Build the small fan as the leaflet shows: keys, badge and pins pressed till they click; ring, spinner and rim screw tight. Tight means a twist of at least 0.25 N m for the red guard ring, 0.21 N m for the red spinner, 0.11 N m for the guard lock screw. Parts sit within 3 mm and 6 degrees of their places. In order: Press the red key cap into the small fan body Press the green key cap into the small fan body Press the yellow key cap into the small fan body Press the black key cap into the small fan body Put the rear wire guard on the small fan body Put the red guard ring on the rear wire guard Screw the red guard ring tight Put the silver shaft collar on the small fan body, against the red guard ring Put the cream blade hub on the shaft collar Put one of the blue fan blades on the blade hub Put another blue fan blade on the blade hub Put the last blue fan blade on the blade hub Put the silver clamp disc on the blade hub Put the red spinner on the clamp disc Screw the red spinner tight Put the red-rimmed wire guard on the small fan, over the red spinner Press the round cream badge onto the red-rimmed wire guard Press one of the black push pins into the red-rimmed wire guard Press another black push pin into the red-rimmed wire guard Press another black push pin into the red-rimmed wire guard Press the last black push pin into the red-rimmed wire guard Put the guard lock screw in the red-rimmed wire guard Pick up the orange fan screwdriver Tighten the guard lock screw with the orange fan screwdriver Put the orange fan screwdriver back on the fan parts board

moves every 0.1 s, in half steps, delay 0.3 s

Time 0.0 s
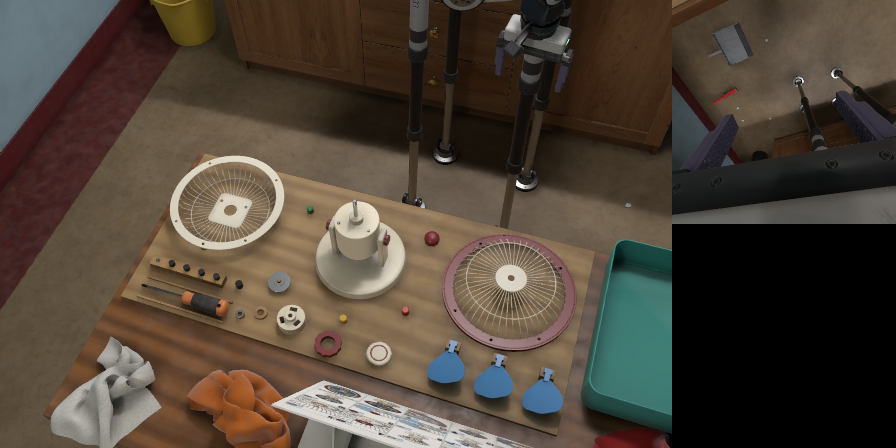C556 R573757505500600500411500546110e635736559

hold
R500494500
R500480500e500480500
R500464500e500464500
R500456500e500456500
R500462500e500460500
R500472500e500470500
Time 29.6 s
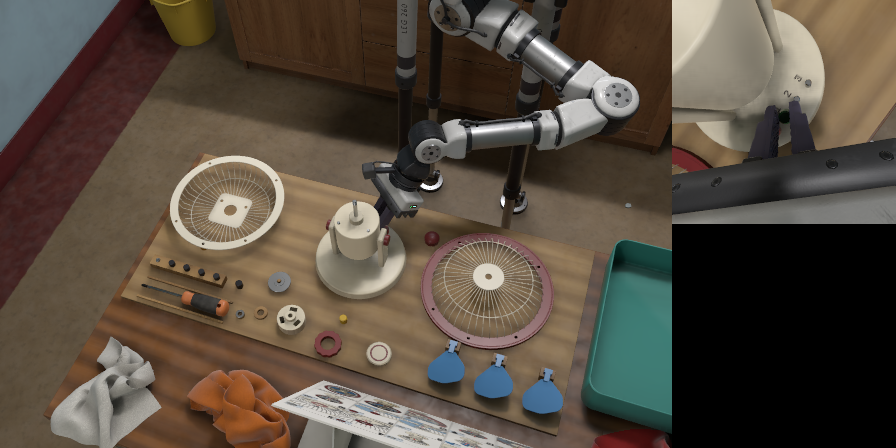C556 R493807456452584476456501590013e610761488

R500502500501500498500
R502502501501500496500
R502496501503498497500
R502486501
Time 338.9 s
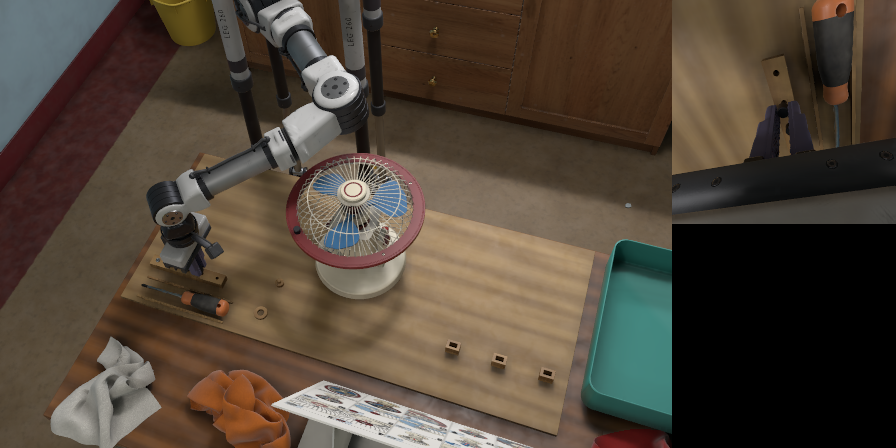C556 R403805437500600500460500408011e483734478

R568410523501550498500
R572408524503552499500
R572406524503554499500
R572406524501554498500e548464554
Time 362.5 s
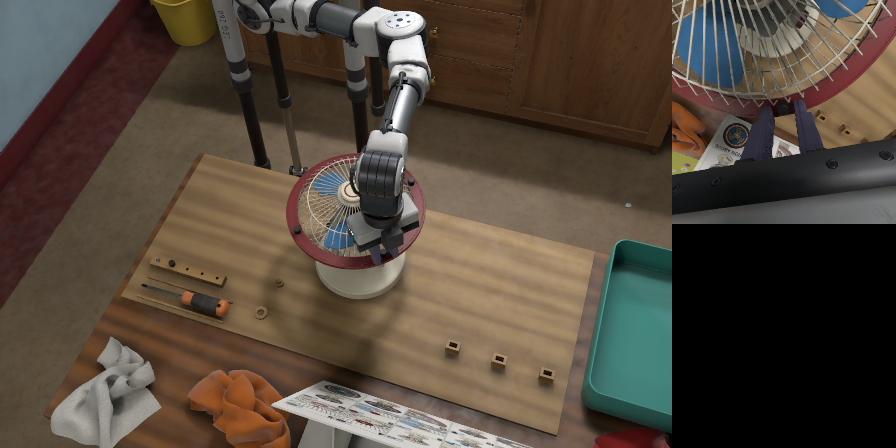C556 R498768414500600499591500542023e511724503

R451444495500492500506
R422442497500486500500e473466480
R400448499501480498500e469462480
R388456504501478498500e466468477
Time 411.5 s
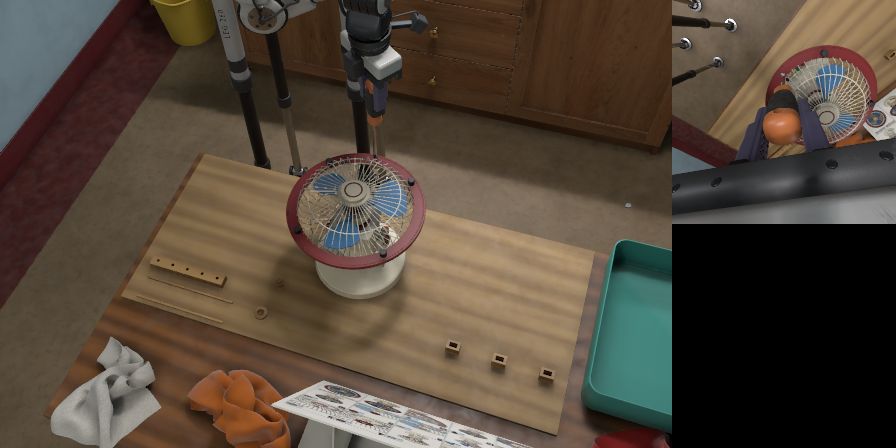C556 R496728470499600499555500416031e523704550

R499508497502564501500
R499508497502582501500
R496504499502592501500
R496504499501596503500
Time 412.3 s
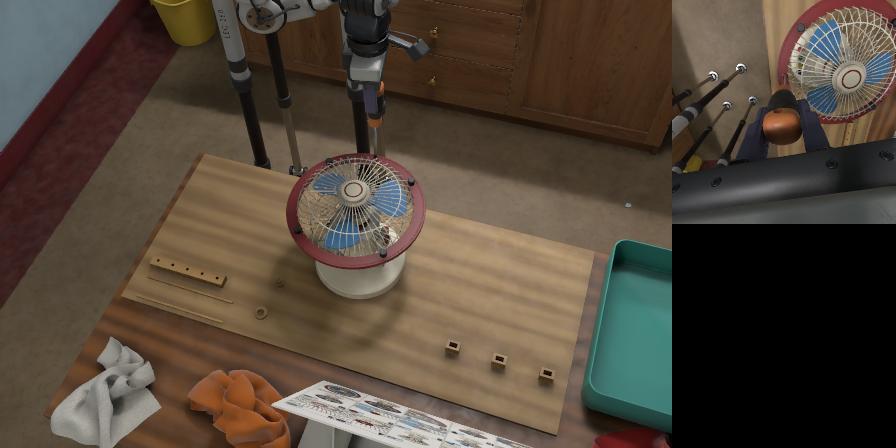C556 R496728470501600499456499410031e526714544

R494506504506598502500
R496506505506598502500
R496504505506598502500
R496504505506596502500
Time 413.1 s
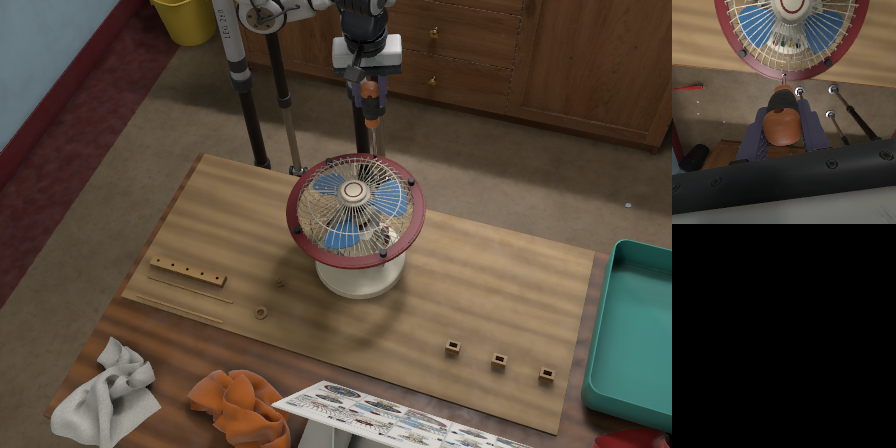C556 R495729470501600497402502520031e526714544

R502506507508598501500
R502506507506596500500
R501506509507596498500
R502504507507598498500
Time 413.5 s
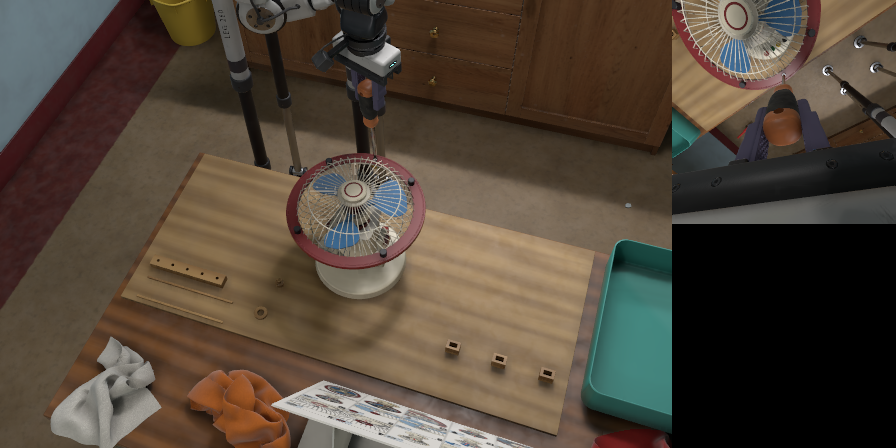C556 R495729471501600497447503584031e526713545

R504504506507598498500
R504506506507596498500
R504506506507596498500
R505506504506598496500
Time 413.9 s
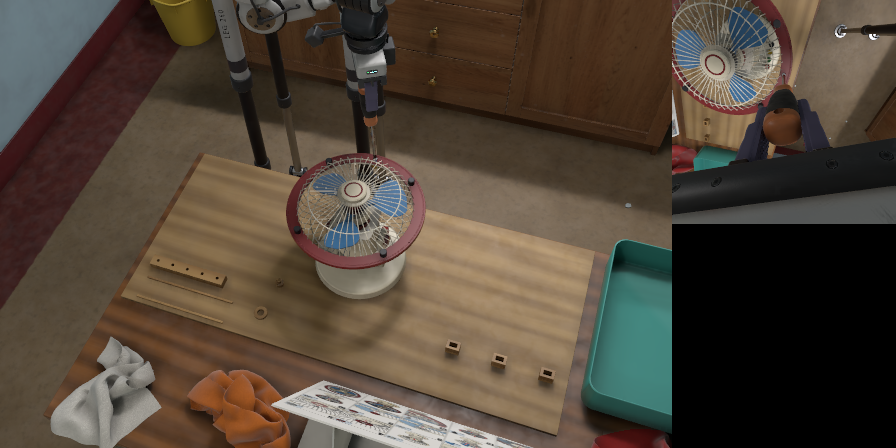C556 R495729471500600497506503600031e526714545

R505506504506598496500
R506504502506596496500
R506506502506592496500
R504506501506578496500
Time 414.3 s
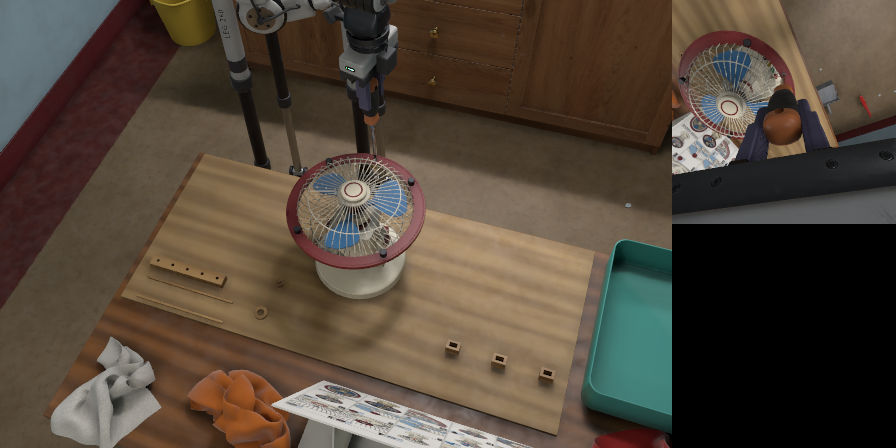C556 R496729471500600497569503572031e527715546

R504506501503558497500
R504506501505532498500
hold
hold
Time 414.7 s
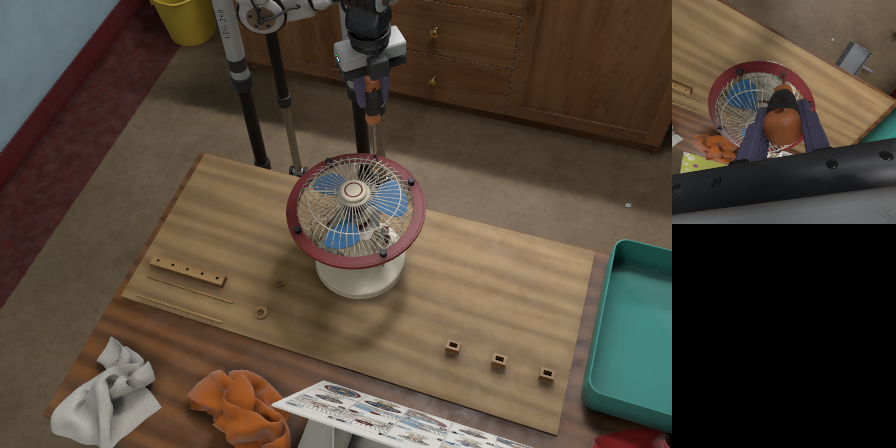C556 R496729471499600497597502524031e527715546

R502494501501500498500e495484502
R502488501503496497500e490466509
R499488502503474497500e480436525
R495494502501448498500e480438531
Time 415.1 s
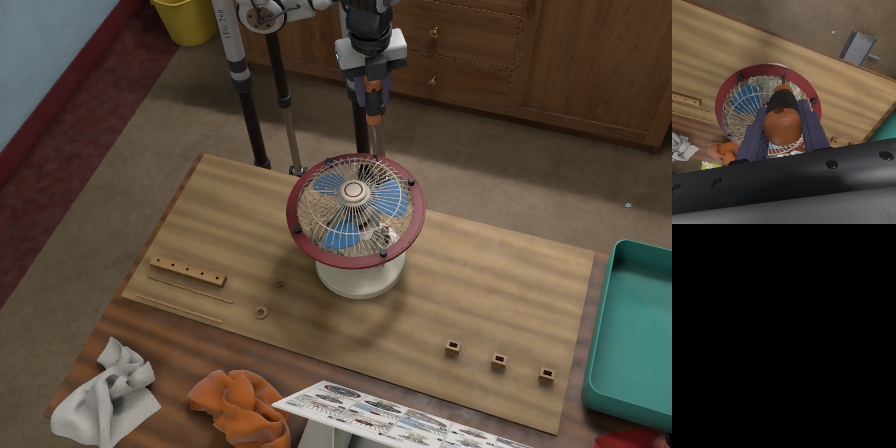C556 R496728471499600497598502520031e527714546

R495498502500418500500e488470515
R494500500500398500500e496492500
R493500495500388500500e498496495
R493500495500386500500e499498491
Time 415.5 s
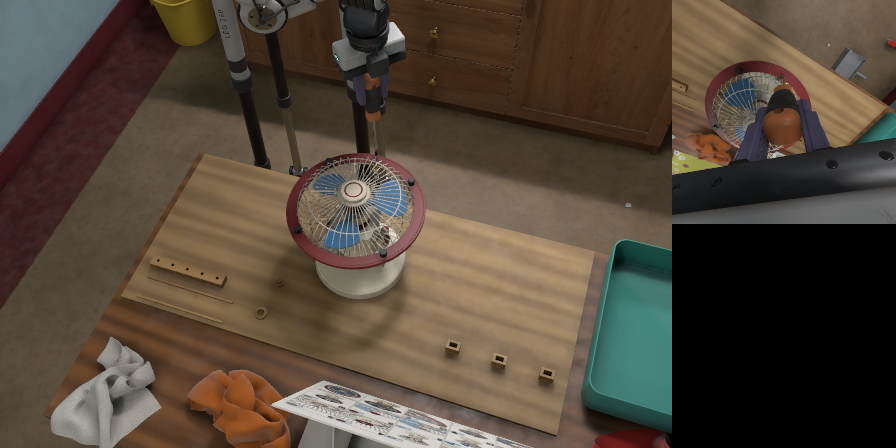C556 R496727472501600499585500553031e523704550

R495500496500386500500e501502492
R496500494500386500500e500500494
R496500494500386500500e499500491
R498500493500386500500e498500493
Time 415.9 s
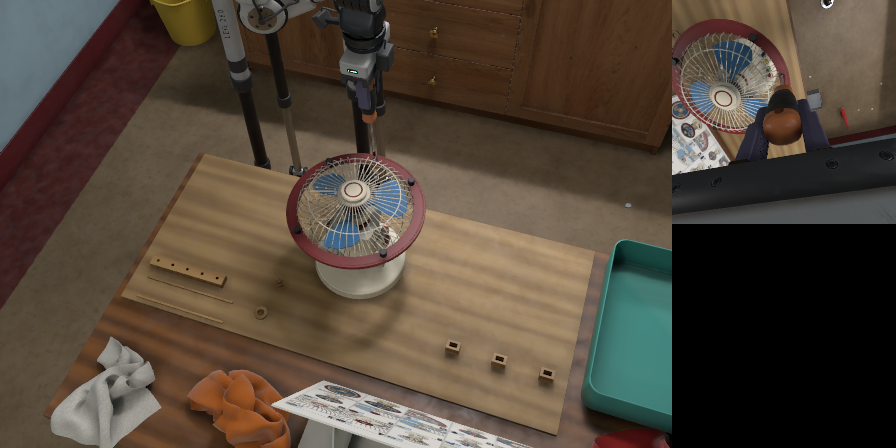C556 R494727471501600500508500600031e523703549

R500500494500386500500e500502494
R500498494500386500500e500502494
R502500494500386500500e500500496
R505500493500386500500e499500497
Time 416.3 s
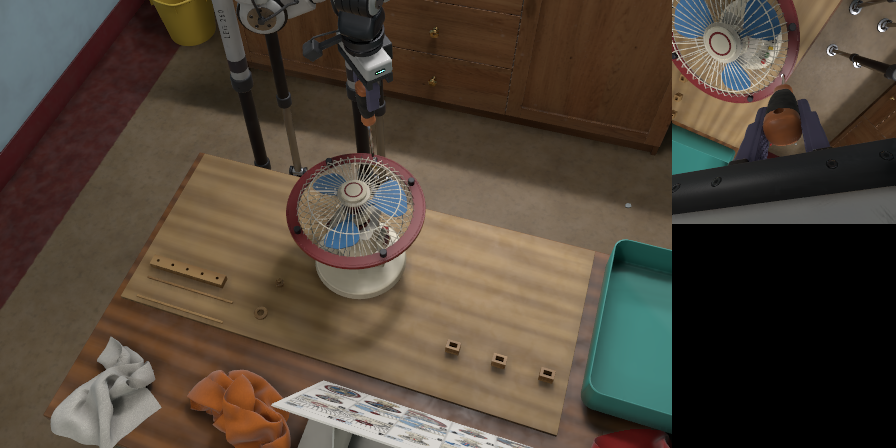C556 R494727469501600501439500579031e523703547

R507500494500386500500e501502496
R506498496500386500500e501504496
R505500498500386500500e502502501
R506500500500386500500e500500504
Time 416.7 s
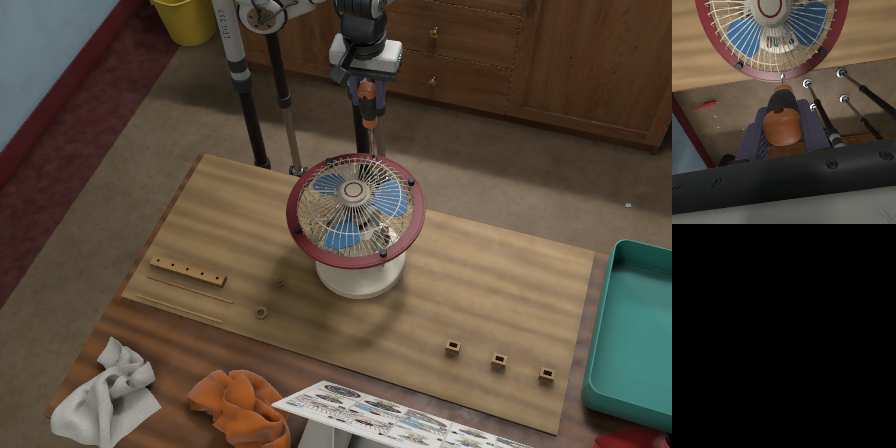C556 R495727468500600501400500507031e523703546

R506500500500386500500e500498506
R506500500500386500500e500500506
R508498503500386500500e501500509
R507498505500386500500e501500509
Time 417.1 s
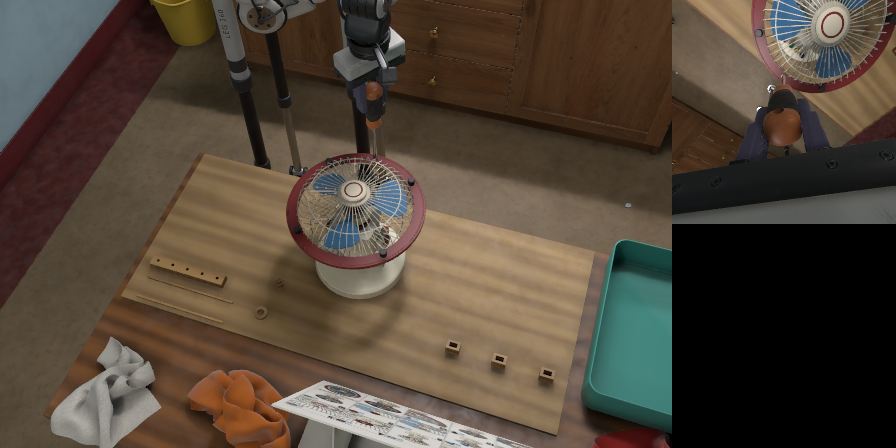C556 R496727468499600501428500430031e523703547

R504500506500386500500e501500509
R502500505500388500500e501500509
R502500505500406500500e503506503
R500500504500430500500
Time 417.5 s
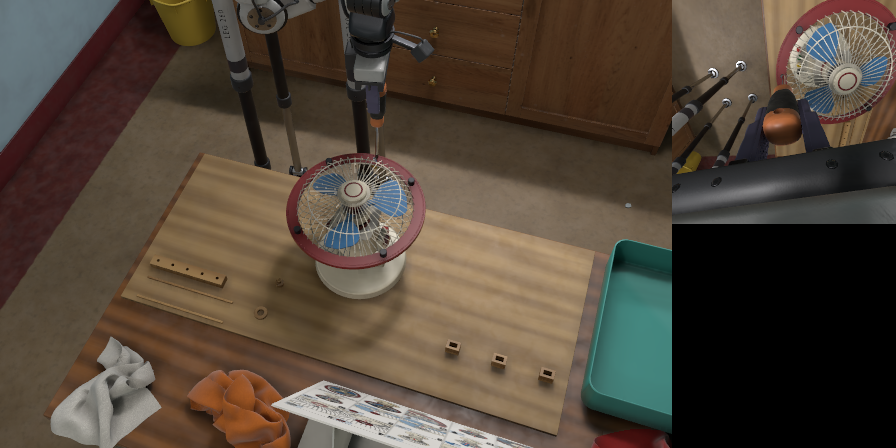C556 R497727469499600500504500400031e523703548

R499500502500462500500
R499498502500486500500
hold
hold
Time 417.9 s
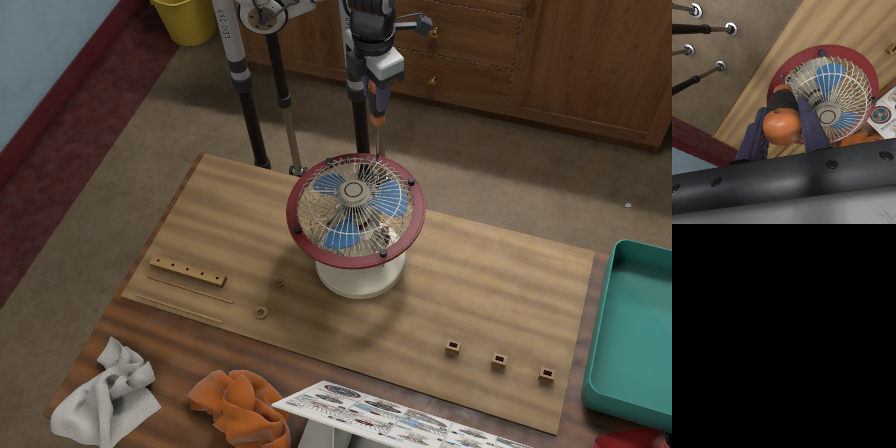C556 R498727469499600500554500416031e523703550

R500500500
R497504503
R494506504
R497510503
R497512501500506500500
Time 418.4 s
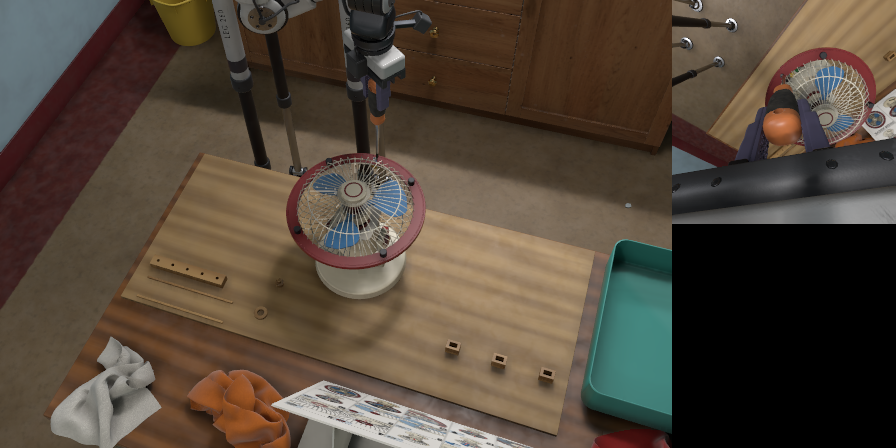C556 R497727470499600500555500416031e523703550

R501510498500532500500
R501510496501564498500
R500508494501578498500
R500504496501582498500
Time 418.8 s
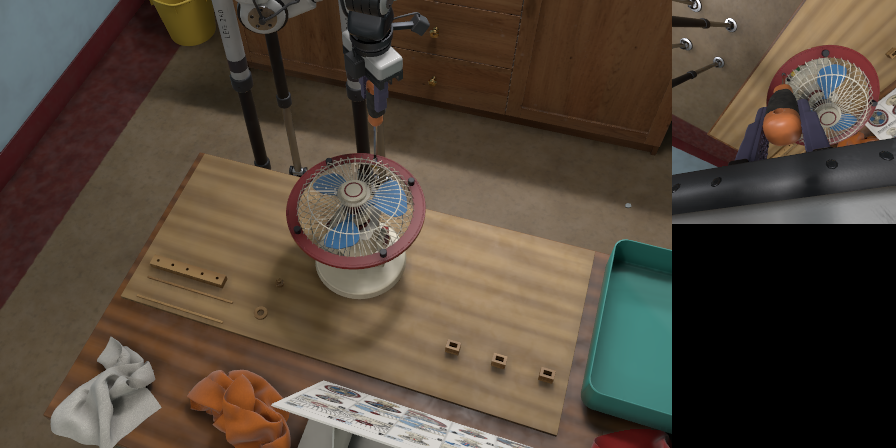C556 R497728470499600499547500412031e524705550

R500504496500582500500
R500504496500582500500
R498504495500582500500
R497504497498582499500
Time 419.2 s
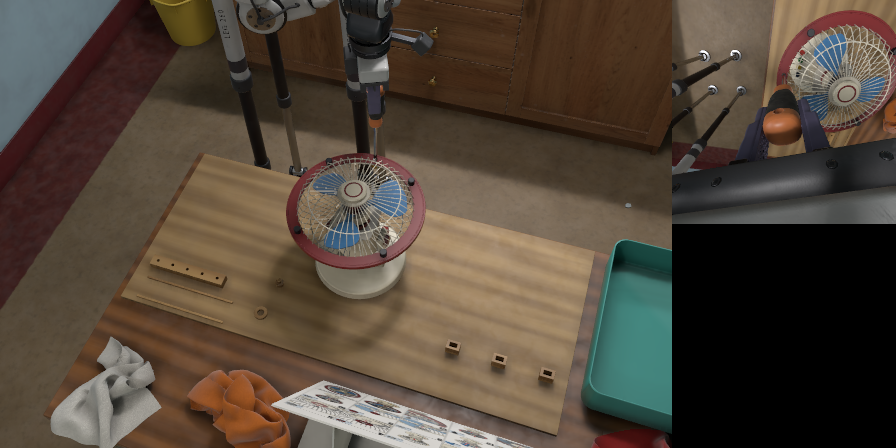C556 R496729469499600500483500401031e526712544

R495506496498582499500
R495506496499582502500
R495504496499584502500
R494504498499584502500
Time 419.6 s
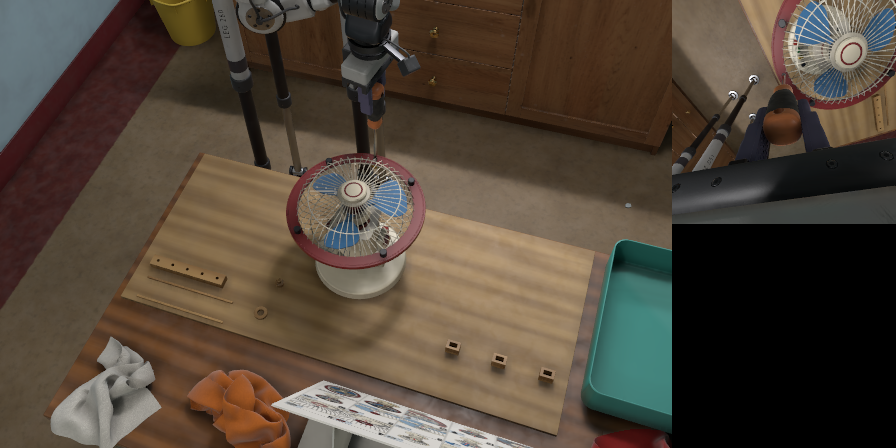C556 R496729469500600501436501423031e526713542

R494506498499582502500
R494506500499582502500
R494506500499582504500
R494504500500582504500
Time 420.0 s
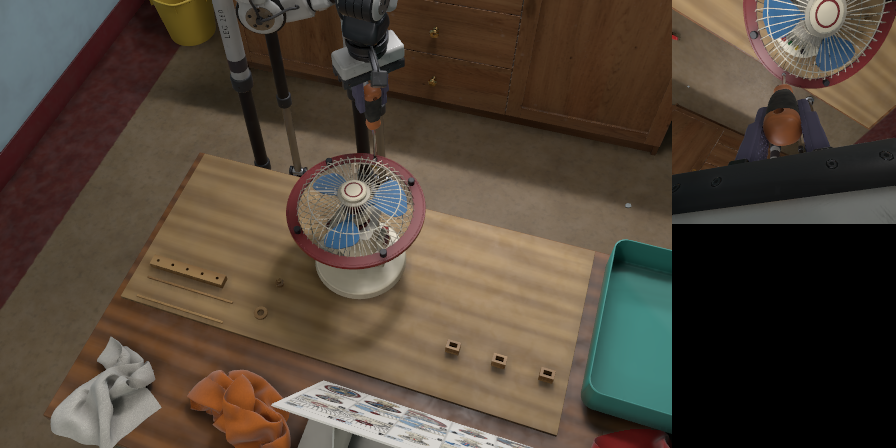C556 R495729469501600501404501473031e525713542

R494506500500582504500
R493506502500584504500
R494504504500584504500
R495504502502582505500
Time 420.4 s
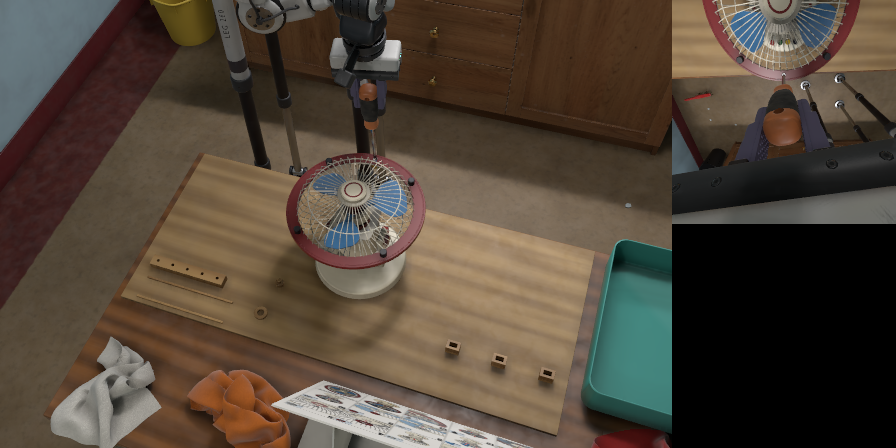C556 R495729469502600501405502532031e525713542

R496506505502582505500
R496506505502582505500
R496504505503582503500
R496504505503584503500
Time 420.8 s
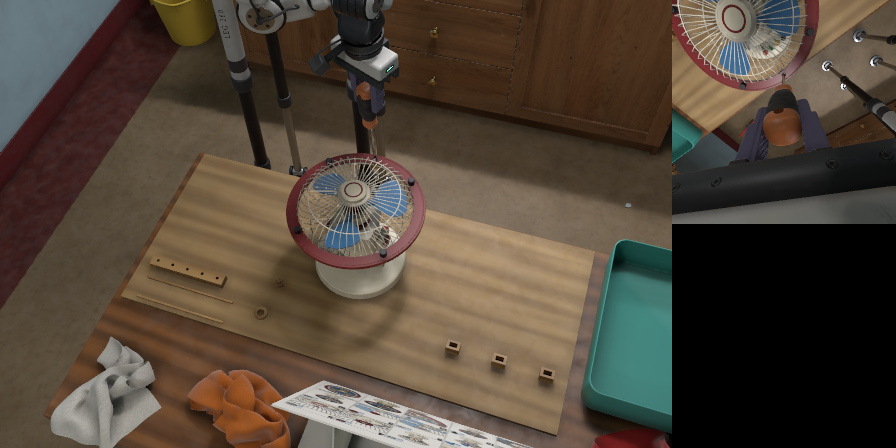C556 R494729470503600499446502584031e526713543

R498506506503584503500
R500506506505582504500
R500504504505582504500
R500506504505582504500
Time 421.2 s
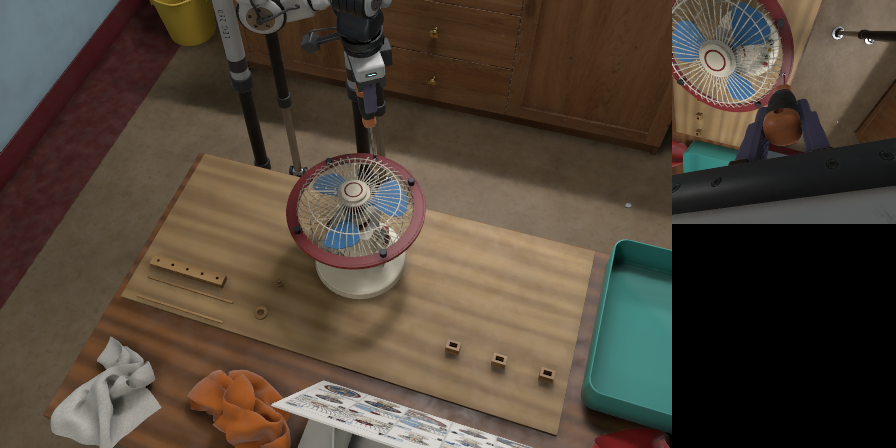C556 R494729470503600498495502600031e526713544

R502506505506582502500
R502504505506584502500
R503506503506584502500
R503506503506582502500
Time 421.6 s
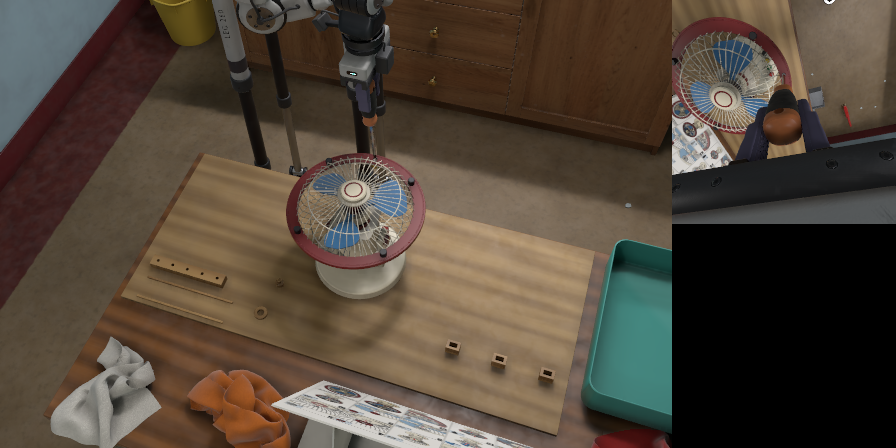C556 R495729471502600498552501585031e526714545

R503506503504582501500
R503504503504576500500
R503504503504550500500
hold
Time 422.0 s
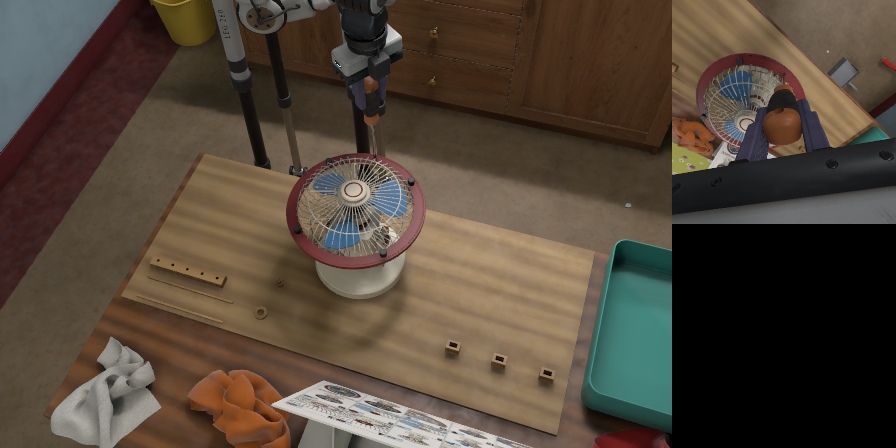C556 R495729471501600497591501541031e527714545

hold
hold
R500494500502500501500e496486500
R500490500504496500500e491468507
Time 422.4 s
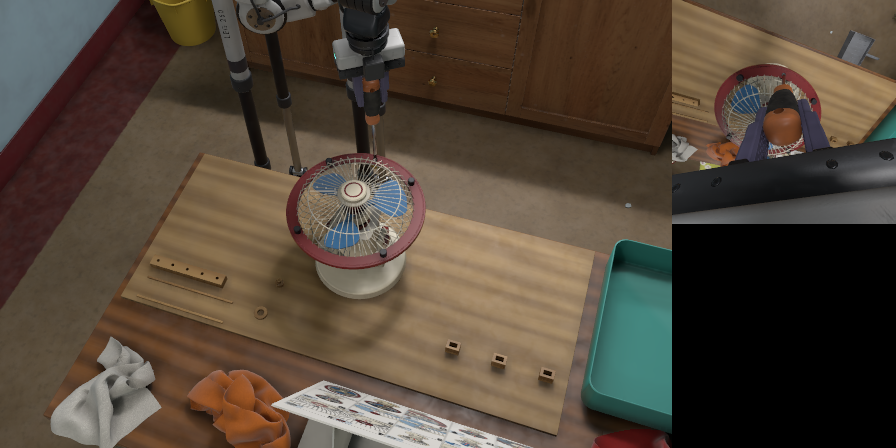C556 R496729471500600497598501520031e527714545

R497490501504474500500e481440523
R496496500503448499500e481440529
R496498499500418500500e487466517
R495498496500398500500e496492499
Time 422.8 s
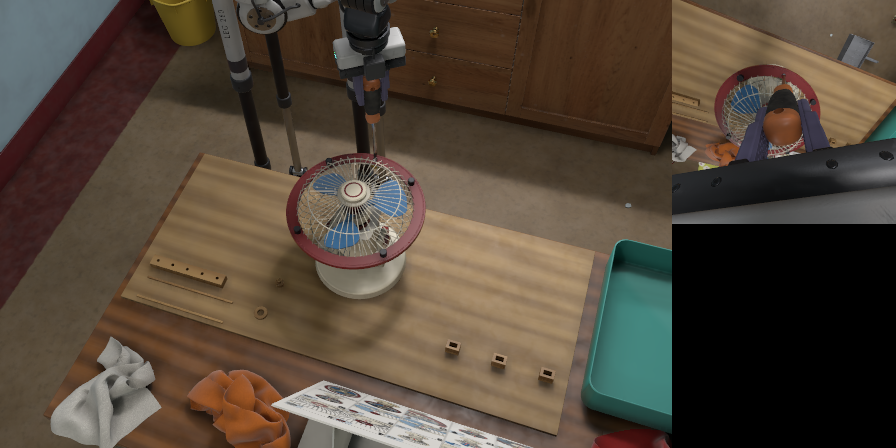C556 R495728471500600499596500527031e525708548

R496500494500388500500e500502494
R496500494498386499500e500502494
R498500495498386499500e500500496
R498500495500386500500e498500493
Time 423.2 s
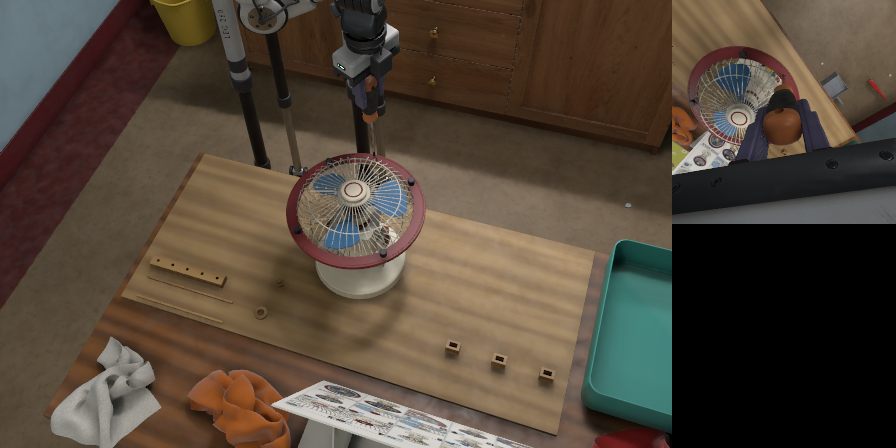C556 R495727471501600500556500583031e523703549

R500500494500386500500e498498493
R500500494500386500500e498498493
R502500494500386500500e500500494
R502500494500386500500e500502494
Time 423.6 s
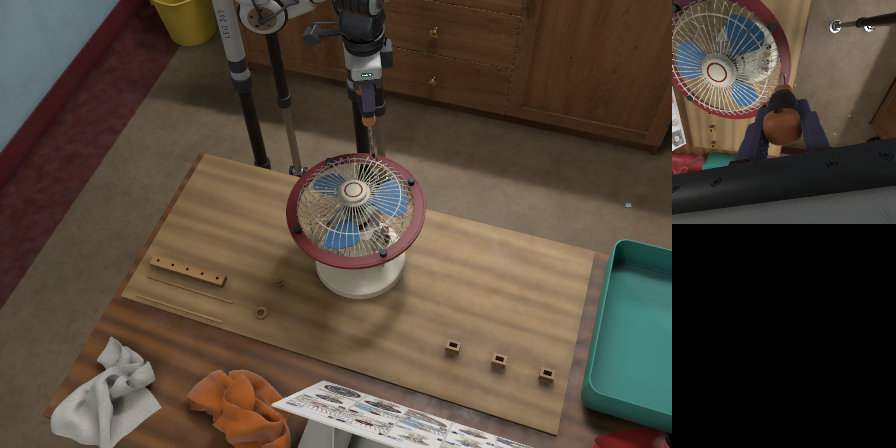C556 R494727469501600500476500597031e523703548

R504500495500386500500e499500497
R506500496500386500500e500500500
R507498498500386500500e500500500
R507498498500386500500e502502501
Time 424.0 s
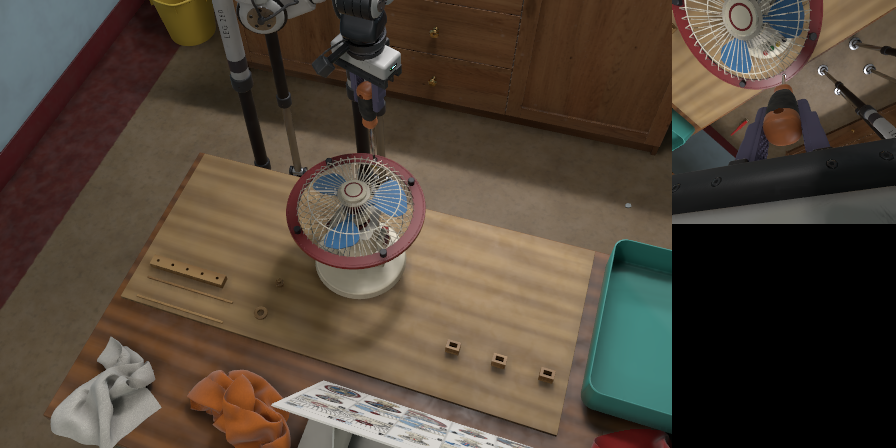C556 R495728468501600501412500547031e523703547

R506500500500386500500e502504501
R506500502500386500500e503504503
R505500504500386500500e502502507
R505500504500386500500e501500509
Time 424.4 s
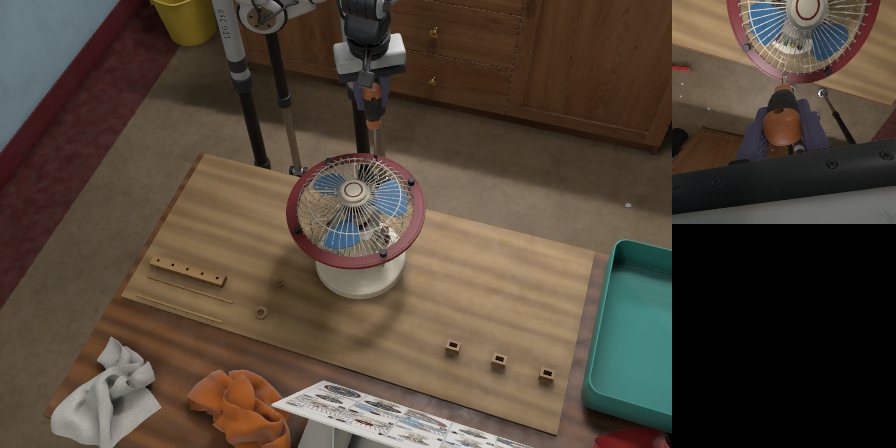C556 R496727468500600501406500465031e523703547

R505500504500386500500e500498511
R502498505500386500500e500498511
R502498507500386500500e501500509
R500500506500390500500e502506505
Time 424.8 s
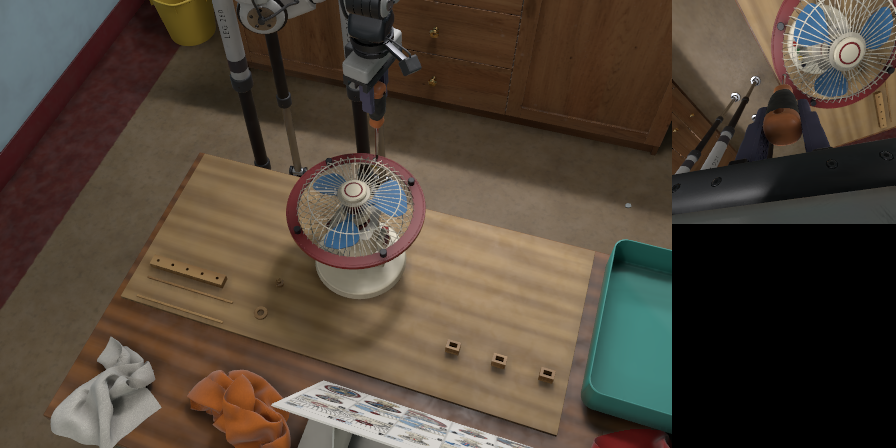C556 R497727469499600501463500407031e523703548

R500500504500406500500e502504505
R500500504500430500500e501502503
R499498502500460500500
hold
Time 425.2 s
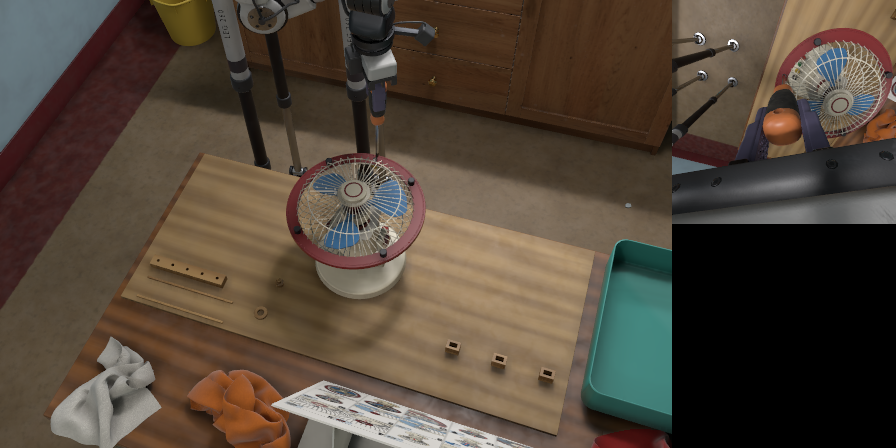C556 R497728470499600500540500408031e523704549

hold
hold
R498502499
R494504498
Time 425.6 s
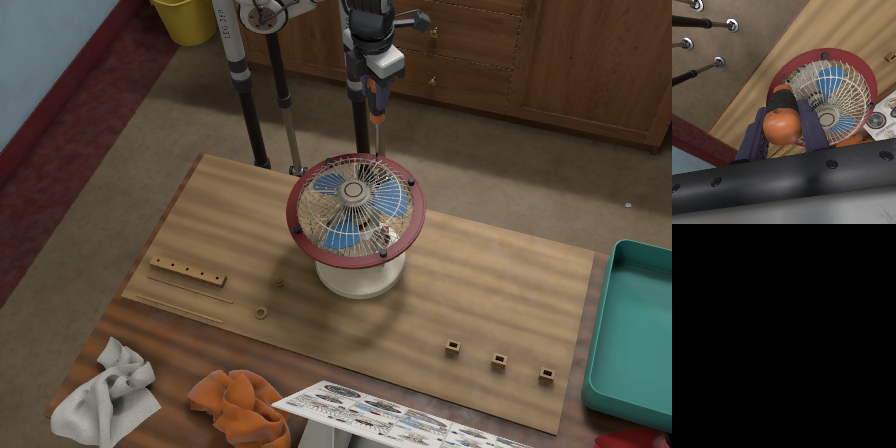C556 R497727470499600500555500417031e523704550

R494508498
R496512499
R500512500500510500500
R500510500500530500500
R501508496500554500500
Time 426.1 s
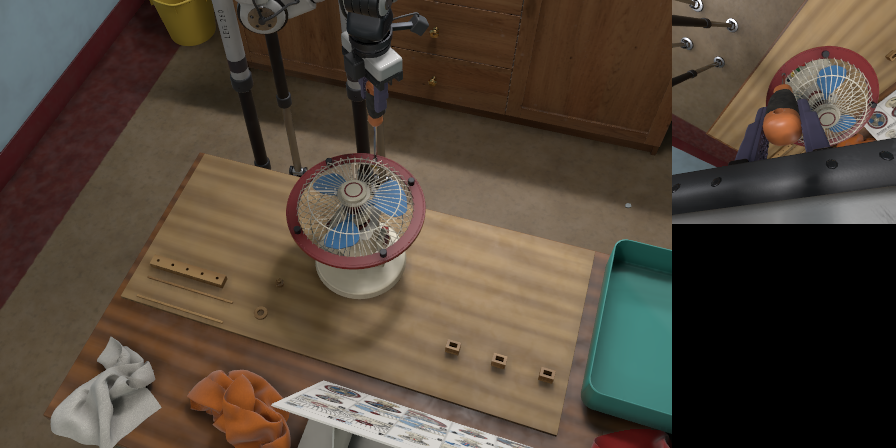C556 R496728470499600500555500416031e523704549

R500508496500576500500
R500506496500588500500
R500504496500592500500
R500504494500592500500
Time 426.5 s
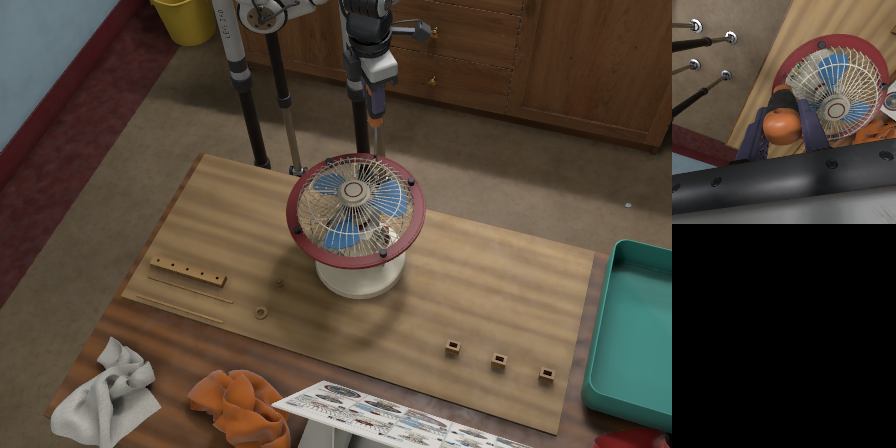C556 R496729470499600500522500402031e525709546

R498504495500594500500
R498504495497594501500
R497504497497592501500
R497504497499592502500
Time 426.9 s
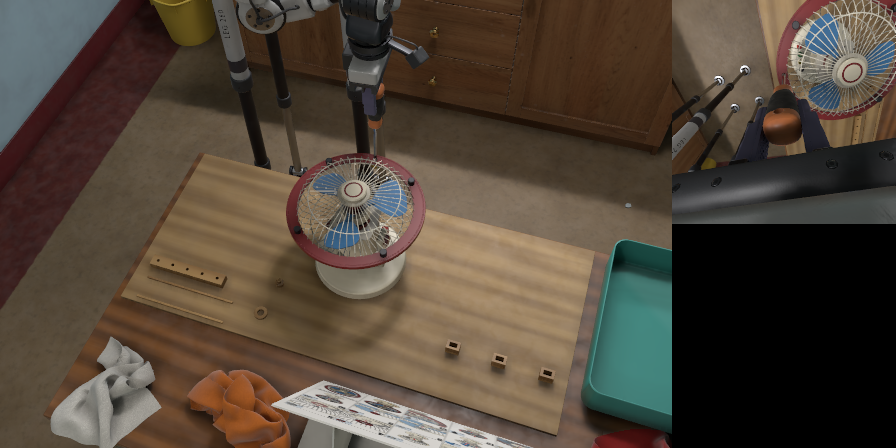C556 R496729469500600501456501410031e526713542

R495504496499592502500
R495506496499592502500
R494506498497594501500
R494504498499594502500
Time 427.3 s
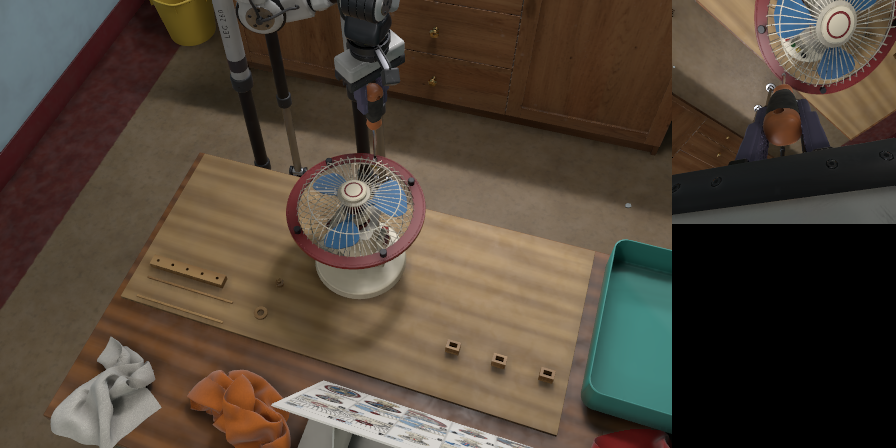C556 R496729469500600502410501457031e526713542

R494504498499592502500
R494504500499592504500
R495506502499594504500
R495504502499594504500
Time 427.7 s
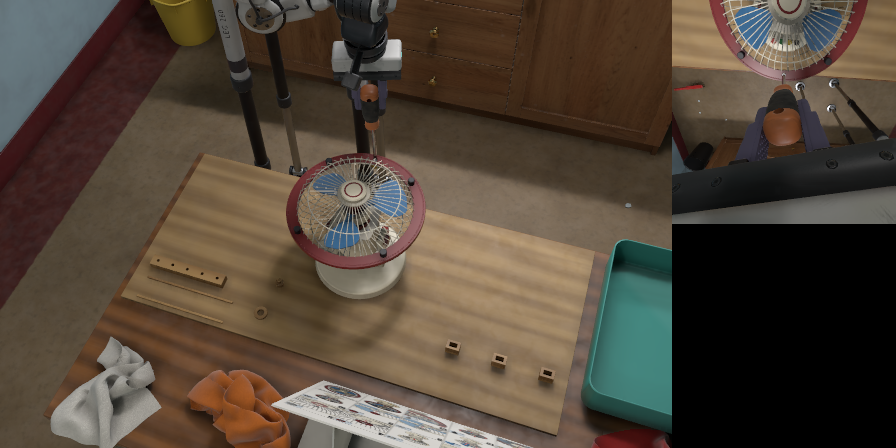C556 R495729469501600502403501523031e525712541

R495504502499592504500
R495506502500592504500
R497506503500592504500
R497504503500594504500
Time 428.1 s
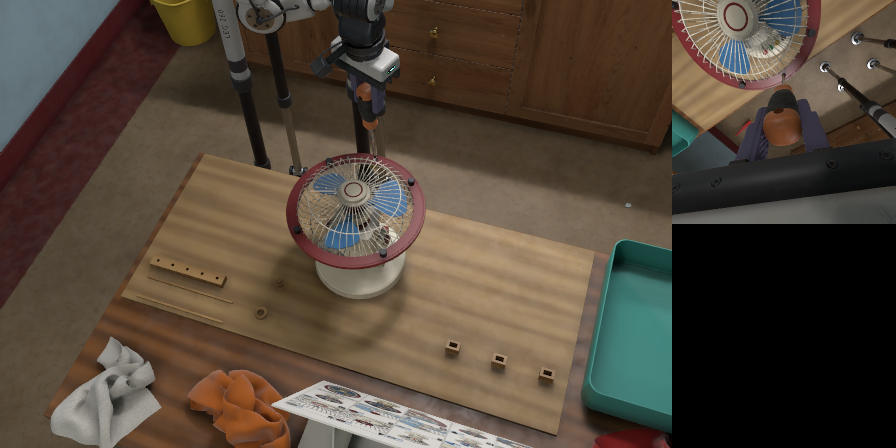C556 R494729469502600501438501579031e525713542

R499504504500594504500
R499504504501592503500
R499506504501592503500
R499506502503594503500
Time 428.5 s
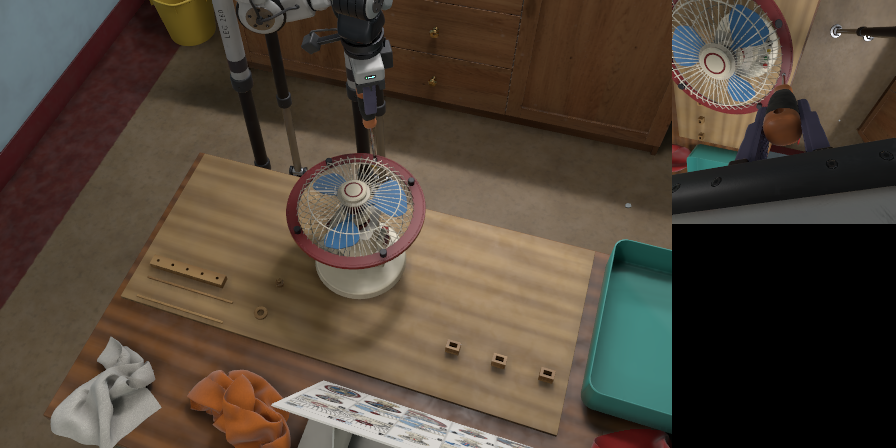C556 R494729470502600500501500600031e526713543

R501504503503594503500
R501504503503592503500
R503506503501592503500
R501506503501584503500
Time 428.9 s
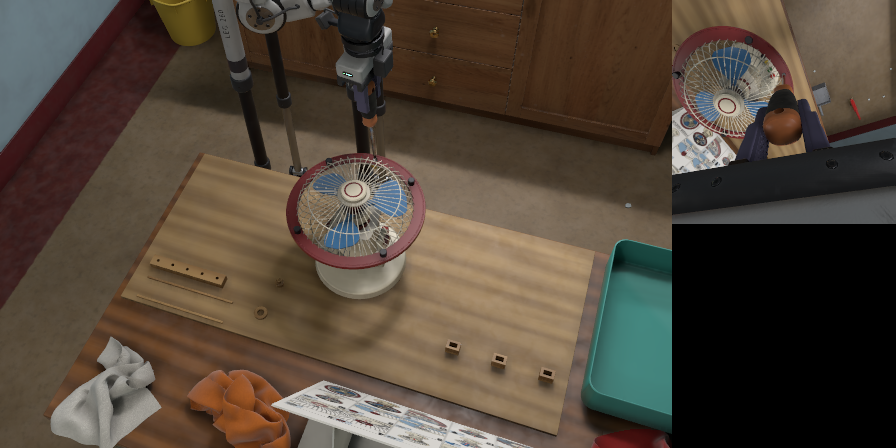C556 R495729470502600499563500577031e526713544

R502504501501568503500
R500504500504546501500
R500504500
R499504502502506501500
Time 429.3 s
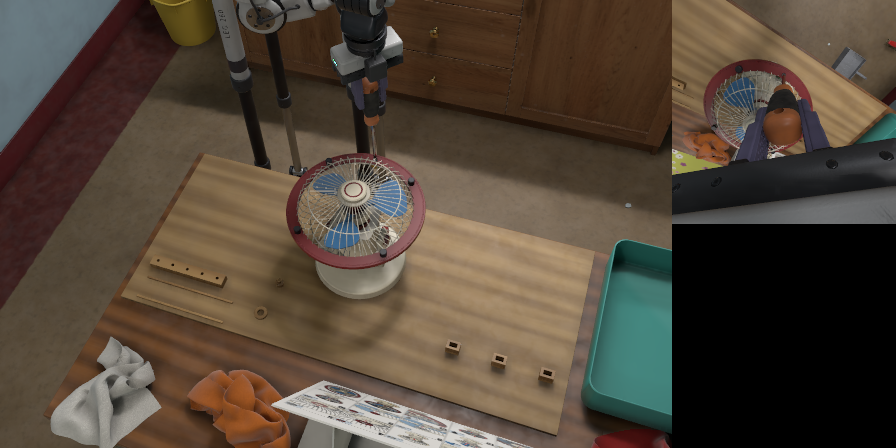C556 R495729471501600498596500529031e526714544

hold
hold
R500494500e497488503
R500488500501496503500e492472510
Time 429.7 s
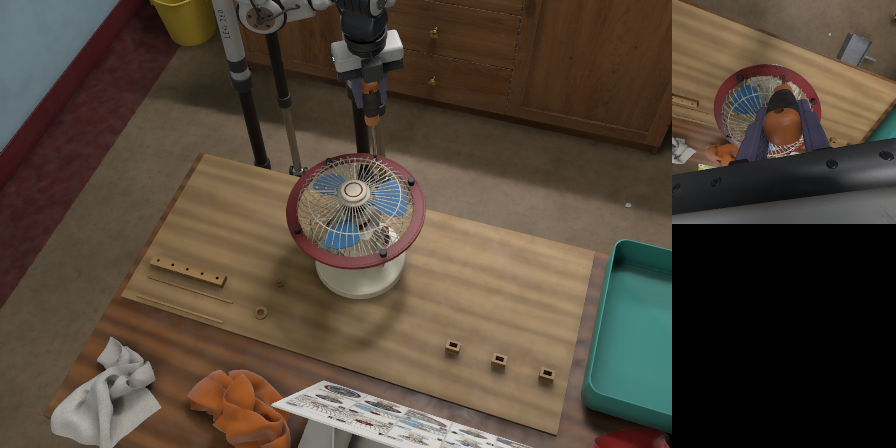C556 R495729471501600498598499520031e526714544

R498488499501474503500e483444528
R498496499500448500500e482444532
R498498499500418500500e488468515
R499500497500398500500e495488502
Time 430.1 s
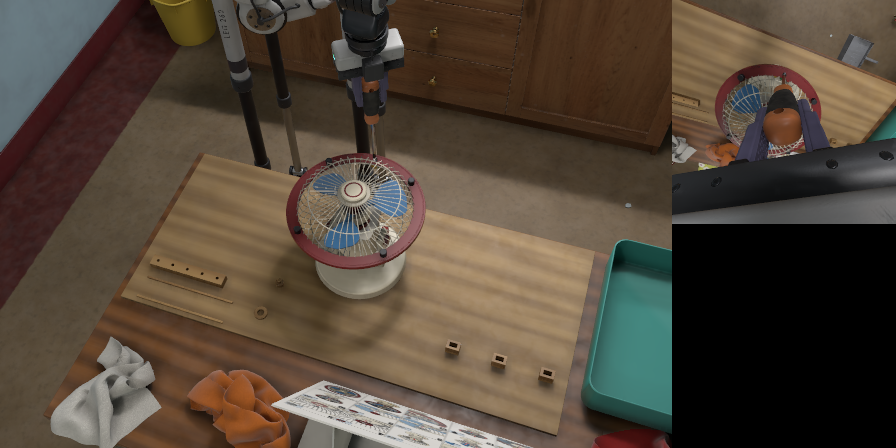C556 R495727471500600499596500527031e525708547

R500500496500388500500e499496497
R499500497500386500500e500498496
R499500497500386500500e500504494
R500500496500386500500e500502494
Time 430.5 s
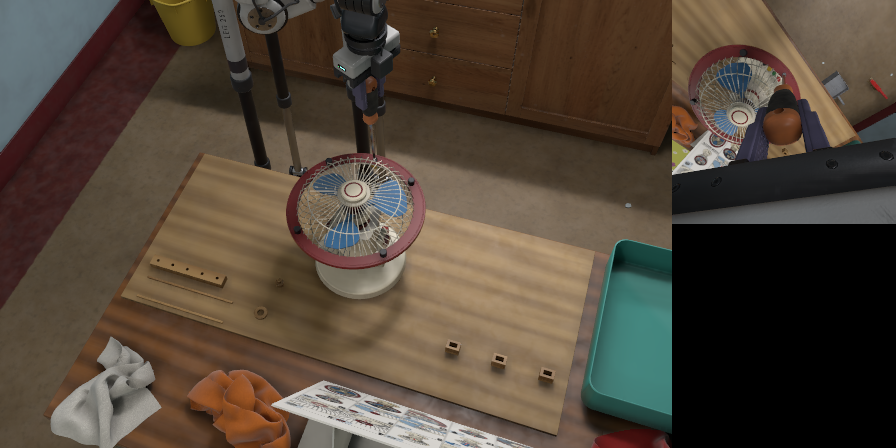C556 R495727470500600500556500583031e523703549

R502500494500386500500e500502494
R501498496500386500500e500502494
R501500498500386500500e500502496
R503500497500386500500e499498497
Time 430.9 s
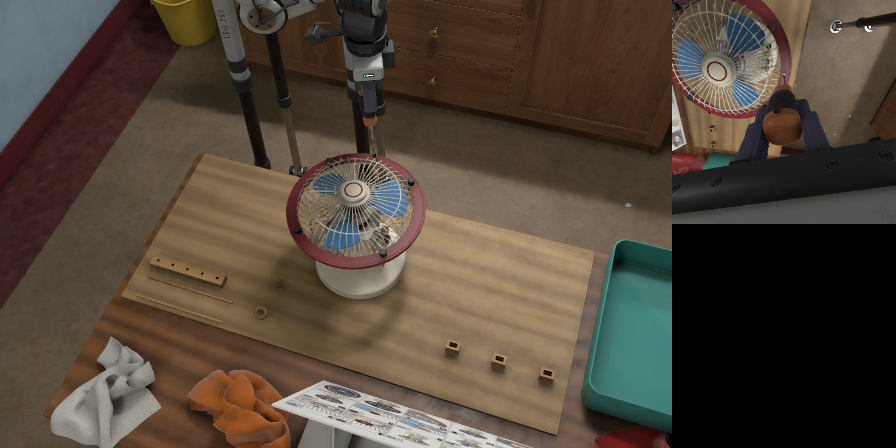C556 R495727469501600500466500594031e523703548

R505500498500386500500e498496499
R504500500500386500500e499496502
R504500501500386500500e502502501
R504500501500386500500e502504501
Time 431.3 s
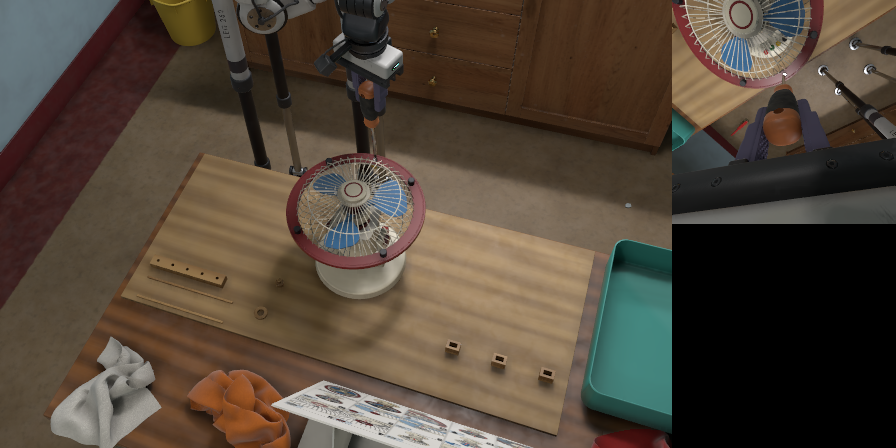C556 R496727469500600500412500547031e523703547

R504500501500386500500e500502500
R503498503500386500500e500498506
R501498503499386502500e500498506
R500500504499386502500e500500506
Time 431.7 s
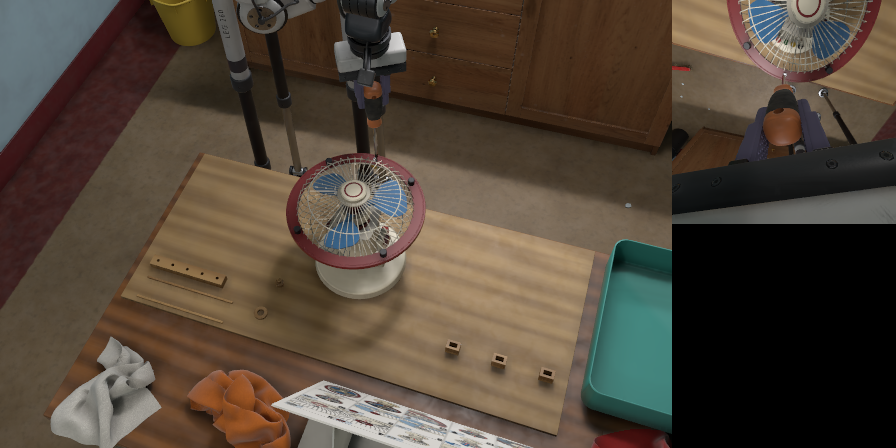C556 R496728469500600501406500465031e523704548

R502500505500386500500e500502504
R500500504500386500500e500500504
R500500504500386500500e500500504
R500500504500388500500e500498504
